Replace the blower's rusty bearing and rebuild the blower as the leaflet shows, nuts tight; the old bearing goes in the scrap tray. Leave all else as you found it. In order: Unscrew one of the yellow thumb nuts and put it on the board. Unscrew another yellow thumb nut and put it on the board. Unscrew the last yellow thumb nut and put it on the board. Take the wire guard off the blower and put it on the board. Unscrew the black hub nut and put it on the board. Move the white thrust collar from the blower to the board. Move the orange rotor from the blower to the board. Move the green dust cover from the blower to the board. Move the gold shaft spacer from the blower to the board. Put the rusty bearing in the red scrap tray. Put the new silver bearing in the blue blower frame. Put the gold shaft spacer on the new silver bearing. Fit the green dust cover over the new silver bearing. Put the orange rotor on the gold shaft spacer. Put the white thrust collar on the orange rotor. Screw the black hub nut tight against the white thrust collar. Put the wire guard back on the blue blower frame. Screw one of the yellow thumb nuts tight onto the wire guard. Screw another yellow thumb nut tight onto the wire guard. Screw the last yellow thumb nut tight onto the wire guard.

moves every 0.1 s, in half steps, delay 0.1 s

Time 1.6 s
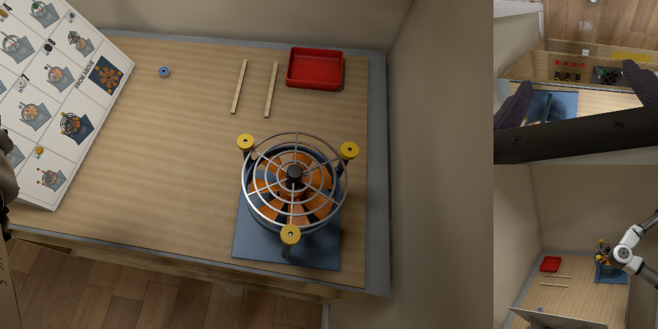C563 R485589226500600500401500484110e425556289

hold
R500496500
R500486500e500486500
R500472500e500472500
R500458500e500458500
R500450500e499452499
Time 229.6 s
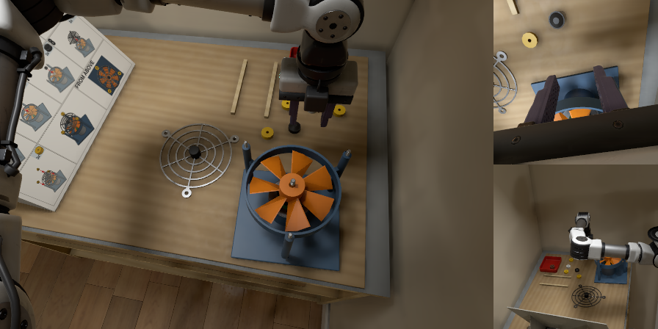C563 R524622335499600499599501487044e436552332

R530562602e544544504
R528570590
R520570567
R513562540
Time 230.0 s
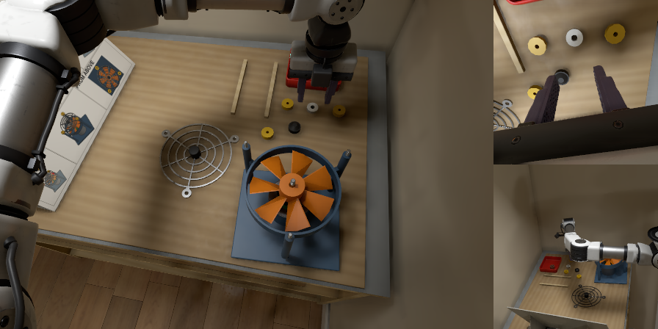C563 R530636356499600499599501487044e445561332

R508544518
hold
R502506499
R500500500
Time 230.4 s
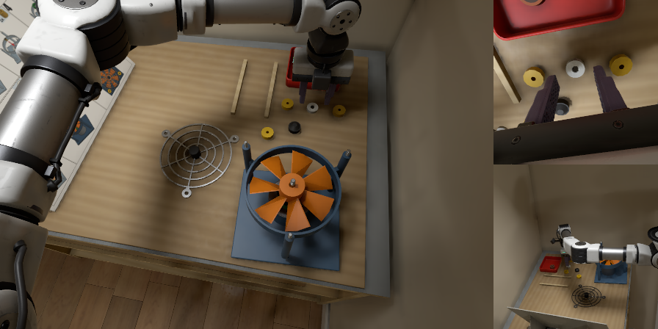C563 R531642358499600500599501487044e447564332

hold
R500502500
R500516500
R500530500
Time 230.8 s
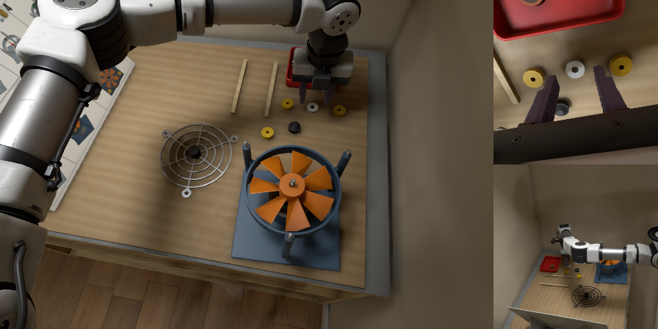C563 R531644358499600500599501487044e447565332

R501536502
R501532502
R500520500
hold
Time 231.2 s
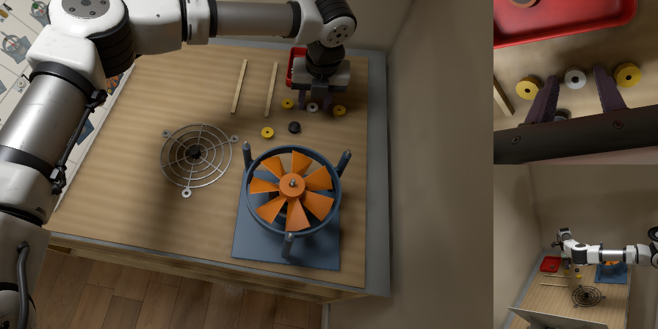C563 R531649359499600500599501487044e448568332

hold
R500500500500500500460
R500500500500500500460
R500500500500500500460
hold
R500500500500500500462
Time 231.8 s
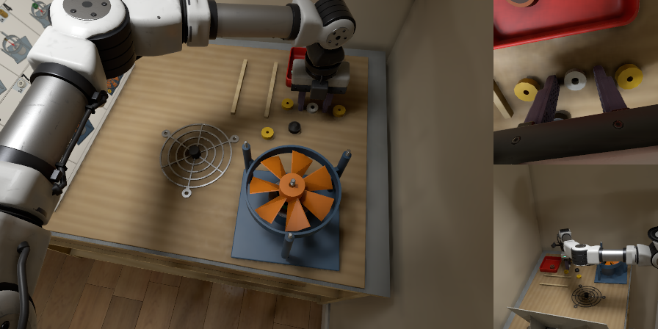C563 R531649359499600500599501487024e448568332

hold
hold
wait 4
R499472496
R496442487
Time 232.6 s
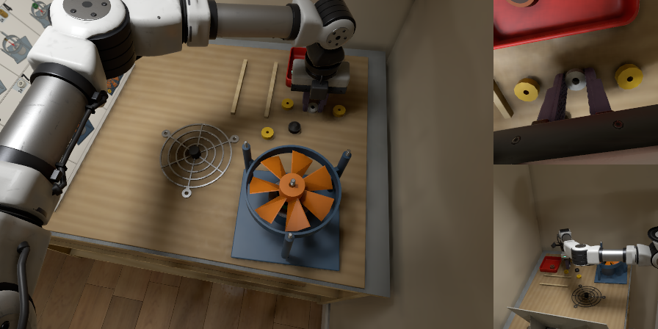C563 R531649359499600500599501487024e448567332

R489416460
R478410427
R473412406
R469420394
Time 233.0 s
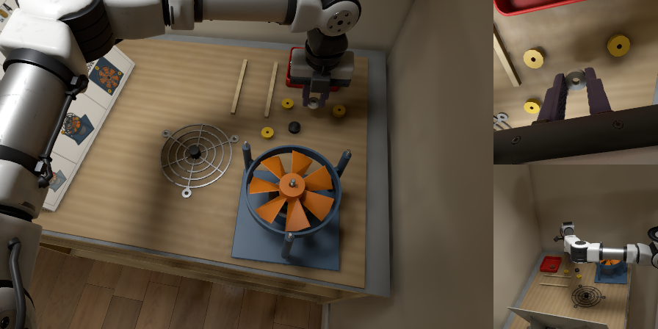C563 R528632349500600501599500487024e439556332

R470430386
R471436381
R470440379e474462492
R467444382
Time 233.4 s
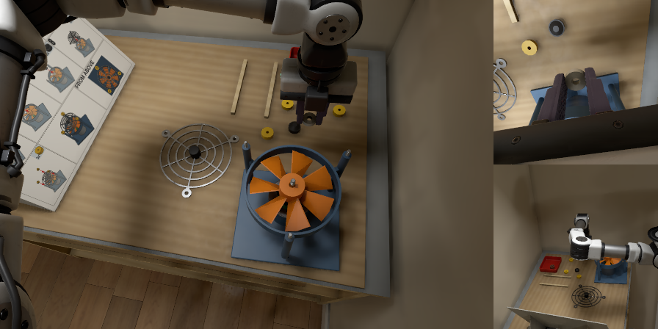C563 R522618326500600501599500487024e432546330

R466452385
R468466391
R474488416
R483506444
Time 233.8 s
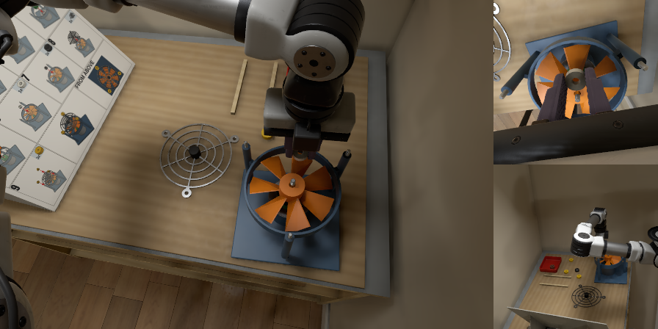C563 R515610303500600501599500487024e429540329

R493510473
hold
hold
R500500500
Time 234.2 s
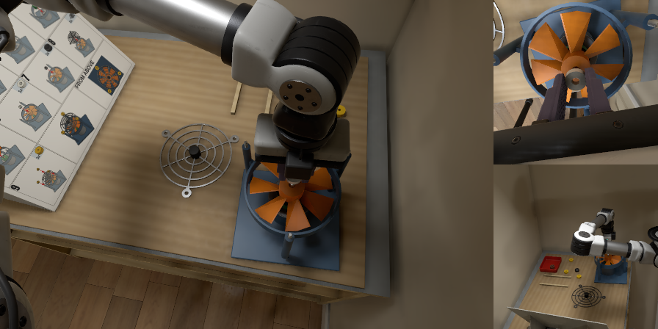C563 R514611298499600500599501487024e430540329

hold
R500502500
R499504498
R499508498
R499512498
R500514500
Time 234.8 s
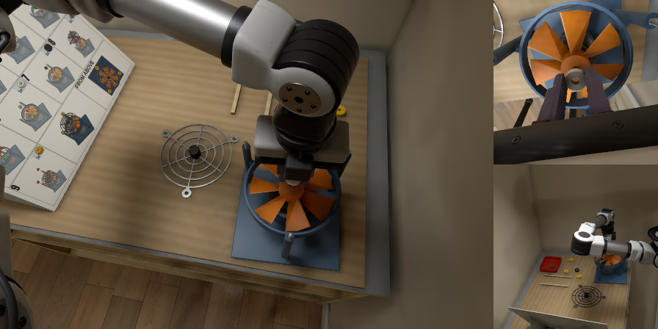C563 R514613298499600500599501487024e430541329

R499516498
R499516498
R500516500
R500516500
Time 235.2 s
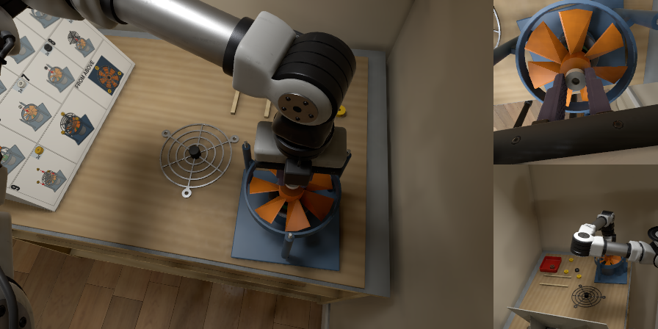C563 R514615298499600500599501487024e430542329

R499516498
R497512499
hold
hold
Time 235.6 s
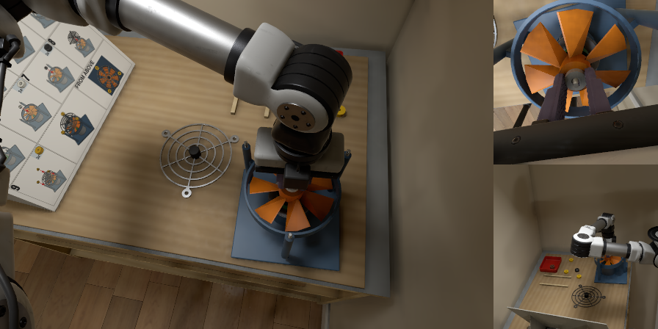C563 R514618298500600500599500487024e430543330

R497502499500500500520
hold
hold
hold
R500502500
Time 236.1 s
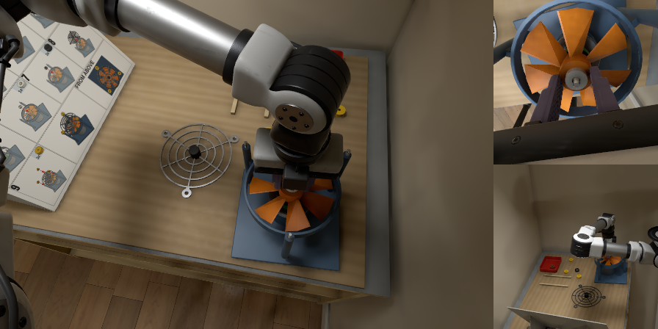C563 R513618298500600500599500487044e430543330

hold
R501498502500498500500
R501480504500496500500
R501462510500492500500
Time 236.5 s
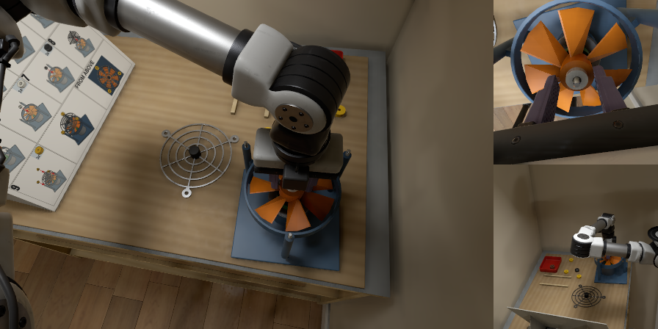C563 R514616298500600500599500489044e430543330

R503462528500486500500
R506476551500480500500
R512498578500474500500
R515516601500466500500e495518504
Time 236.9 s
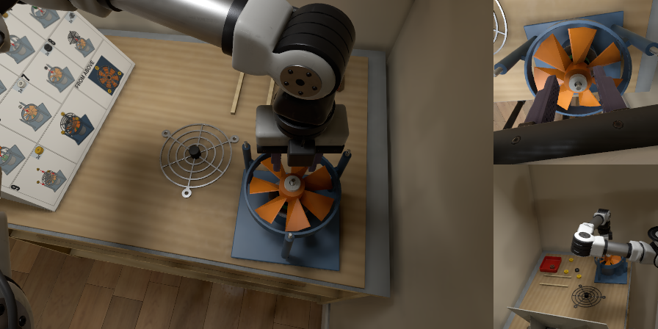C563 R515612307500600500600500502044e428540329

R517532613500462500500e498528507
R515542613500462500500e507532508
R513556609502462499500
R512568604502460499500
